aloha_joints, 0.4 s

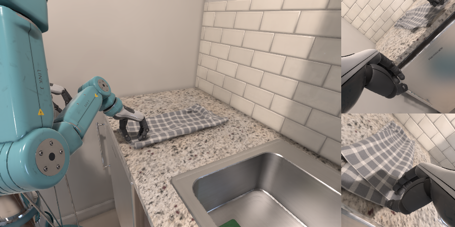R joints -31 21 -5 135 -20 -83 67, 252 -340 938, 1 -1 -100, 65 -76 2, 24, tips 15 28 125, 21 66 125, 4 66 126. L joints 2 27 -45 124 15 -56 6, 308 31 955, 12 -13 -98, -66 73 -18, 10, tips 15 -34 124, 21 -59 125, 4 -60 125. Torso joints 470. Camera -243 -619 1324, 85 25 -46, 30 -95 5
[0.039, 0.474, -0.793, 2.157, 0.259, -0.978, 0.109, 0.10, 0.015, -0.034, 0.124, 0.021, -0.059, 0.125, 0.004, -0.060, 0.125, -0.544, 0.371, -0.080, 2.348, -0.346, -1.447, 1.168, 0.24, 0.015, 0.028, 0.125, 0.021, 0.066, 0.125, 0.004, 0.066, 0.126, 0.470]

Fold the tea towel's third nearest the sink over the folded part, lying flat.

[0.039, 0.474, -0.793, 2.157, 0.260, -0.977, 0.109, 0.10, 0.015, -0.034, 0.124, 0.021, -0.059, 0.125, 0.004, -0.060, 0.125, -0.562, 0.392, -0.042, 2.327, -0.301, -1.405, 1.166, 0.39, 0.015, 0.021, 0.125, 0.021, 0.073, 0.125, 0.004, 0.073, 0.126, 0.470]
